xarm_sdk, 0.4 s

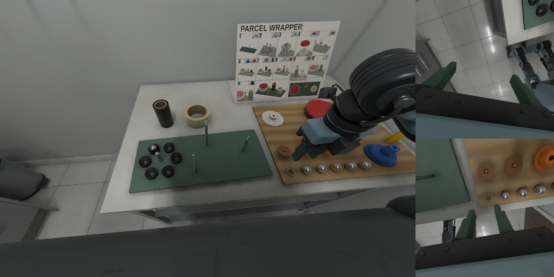R 363 -278 118, 0 0 -100, 6 -100 0, 38. L 304 408 260, 0 0 -100, -48 -88 0, 110. Base. Head -5 54. Camera 205 -6 442, 58 -5 -81, -8 -100 0
right.set_servo_cartesian([362.6, -277.8, 118.2, -180.0, 0.2, 3.2])
right.set_gripper_position(292)
left.set_servo_cartesian([303.8, 407.6, 260.3, -179.9, -0.1, -28.7])
left.set_gripper_position(850)
base.move(0.0, 0.0, 0.0)
head.move(-4.6, 54.4)

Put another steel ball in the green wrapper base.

right.set_servo_cartesian([360.5, -337.7, 58.2, -179.9, 0.1, 0.1])
left.set_servo_cartesian([303.9, 407.8, 260.3, -179.9, 0.0, -28.7])
base.move(-0.1, 0.0, 0.0)
